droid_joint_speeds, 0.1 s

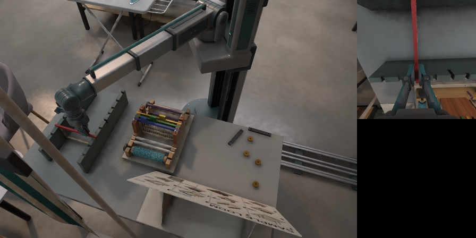R joints -33 91 199 199 0 -91 -116, 773 463 133, 0 0 -100, -52 -86 0, 7. Torso joints 704. Base. Camera 491 1188 1109, -13 -58 -81, -97 22 -1

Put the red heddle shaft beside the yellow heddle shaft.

[0.00, 0.05, -0.001, -0.001, 0.00, -0.05, 0.00, 1.00, 0.000, 0.000, 0.000, 0.00]
